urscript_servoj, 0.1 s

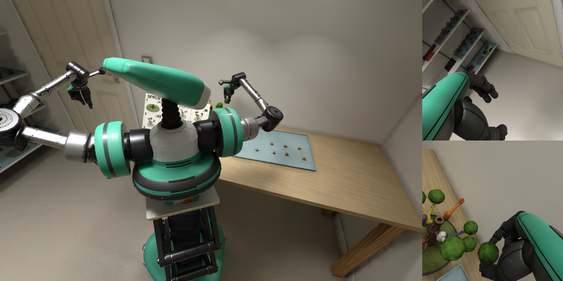R joints 63 68 -41 89 70 -70 12, 581 -420 202, 0 1 -100, 100 3 0, 20, tips 15 22 124, 15 68 125, 6 45 65, -10 42 59, -22 41 53. L joints -8 110 36 115 81 -84 67, 475 368 331, 0 1 -100, -85 -53 0, 45, tips 15 -16 124, 24 -76 125, 6 -77 125, -10 -40 66, -21 -39 59. Torso joints 243. Base. Camera -538 44 835, 74 -24 -63, -28 -96 3
servoj([1.1071, 1.1933, -0.7159, 1.5539, 1.2195, -1.2258, 0.2179]) # right
rq_move(203) # right
set_thumb([0.015, 0.022, 0.124]) # right
set_index([0.015, 0.068, 0.125]) # right
set_middle([0.006, 0.045, 0.065]) # right
set_ring([-0.010, 0.042, 0.059]) # right
set_little([-0.022, 0.041, 0.053]) # right
servoj([-0.1466, 1.9161, 0.6229, 2.0040, 1.4177, -1.4612, 1.1657]) # left
rq_move(134) # left
set_thumb([0.015, -0.016, 0.124]) # left
set_index([0.024, -0.076, 0.125]) # left
set_middle([0.006, -0.077, 0.125]) # left
set_ring([-0.010, -0.040, 0.066]) # left
set_little([-0.021, -0.039, 0.059]) # left
set_torso([0.243])
set_base([0.000, 0.000, 0.0000])

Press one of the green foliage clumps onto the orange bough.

servoj([1.2430, 0.9881, -0.7554, 1.4546, 1.0876, -1.3254, 0.2657]) # right
rq_move(244) # right
set_thumb([0.015, 0.027, 0.123]) # right
set_index([0.016, 0.061, 0.124]) # right
set_little([-0.021, 0.040, 0.053]) # right
servoj([-0.1462, 1.9148, 0.6227, 2.0038, 1.4182, -1.4612, 1.1648]) # left
set_base([0.000, 0.000, 0.0002])
